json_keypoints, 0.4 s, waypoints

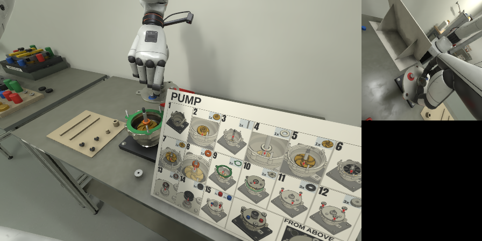R 609 -38 1047, -3 10 -99, -99 -16 1, 17, tips 24 40 154, 25 92 156, 9 64 89, -15 61 79, -31 60 72. Camera 136 -216 1321, 76 17 -63, 18 -98 -5
{"arm": {"points": [612.5, -49.6, 1166.0, 627.3, -34.9, 1046.4, 591.2, -40.8, 1046.8], "thumb": [24.3, 40.3, 153.9], "index": [24.9, 92.0, 156.0], "middle": [9.3, 64.4, 88.5], "ring": [-14.6, 60.8, 79.3], "little": [-31.2, 59.6, 72.0]}}

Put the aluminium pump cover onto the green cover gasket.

{"arm": {"points": [550.8, -14.8, 1160.6, 561.1, -3.2, 1041.1, 539.6, -0.1, 1041.6], "thumb": [26.2, 57.7, 146.6], "index": [27.7, 75.4, 148.5], "middle": [9.3, 64.4, 88.4], "ring": [-14.9, 61.3, 78.8], "little": [-30.6, 59.5, 72.0]}}
